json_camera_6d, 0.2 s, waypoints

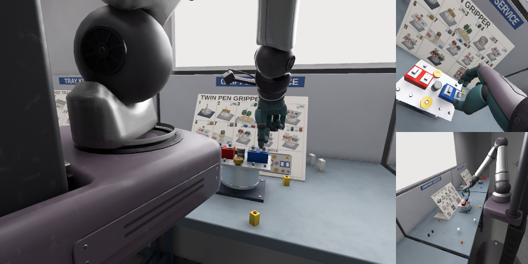R 181 24 587, -2 97 24, 37 -21 90, 39, tips 15 19 124, 24 73 125, 6 74 125, -10 40 66, -21 39 59. Base. Camera 311, 1 -97 -23
{"arm": {"position": [0.181, 0.024, 0.587], "rotation": [-0.929, -0.105, 0.355, 0.369, -0.212, 0.905], "gripper": 0.039, "thumb": [0.015, 0.019, 0.124], "index": [0.024, 0.073, 0.125], "middle": [0.006, 0.074, 0.125], "ring": [-0.010, 0.040, 0.066], "little": [-0.021, 0.039, 0.059]}, "base": [0.000, 0.000, 0.000]}

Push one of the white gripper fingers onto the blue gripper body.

{"arm": {"position": [0.233, 0.012, 0.578], "rotation": [-0.837, -0.227, 0.498, 0.540, -0.192, 0.819], "gripper": 0.031, "thumb": [0.015, 0.023, 0.124], "index": [0.024, 0.068, 0.125], "middle": [0.006, 0.071, 0.125], "ring": [-0.010, 0.040, 0.066], "little": [-0.021, 0.040, 0.059]}, "base": [0.000, 0.000, 0.000]}
